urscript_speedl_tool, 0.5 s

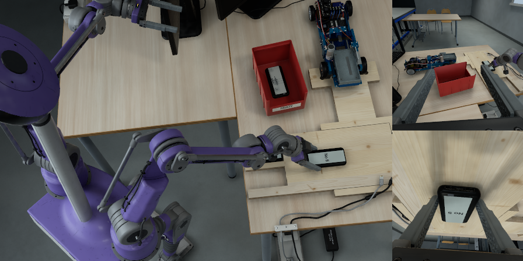R 203 1685 696, 57 82 4, -7 -1 100, 66. L -233 1311 1050, 95 27 -17, -14 -11 -98, 80. Camera 1719, -11 89 44, 99 13 0

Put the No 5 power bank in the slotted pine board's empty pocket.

speedl(in_tool([-0.045, -0.001, -0.063, 0.00, 0.00, 0.00]), a=5) # right
rq_move(81) # right
speedl(in_tool([0.000, 0.000, 0.000, 0.00, 0.00, 0.00]), a=5) # left
rq_move(0) # left
